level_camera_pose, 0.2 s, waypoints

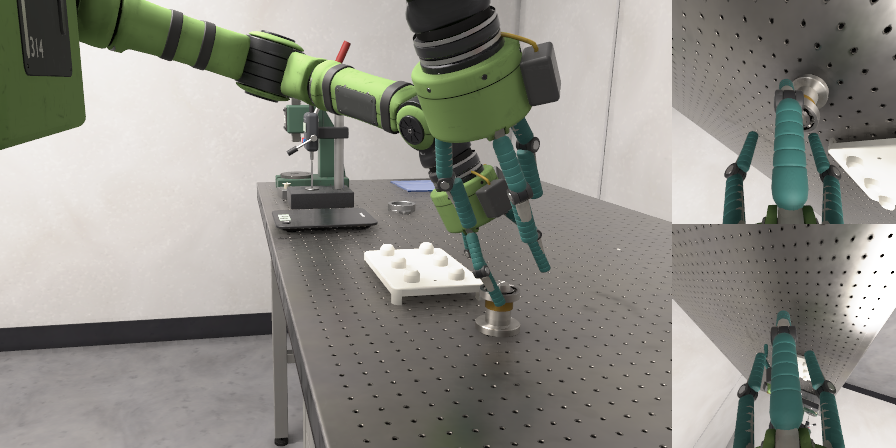R 150 108 521, 38 88 28, -71 47 -53, 61. L 221 245 738, 47 88 -4, -88 47 8, 77. Camera 310, 0 23 97, 100 0 0
R538527380538588528429547447061 L555561435547588496412547508077

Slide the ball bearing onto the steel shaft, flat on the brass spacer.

R538527380538588529430547447060 L555560435547588496412547508077
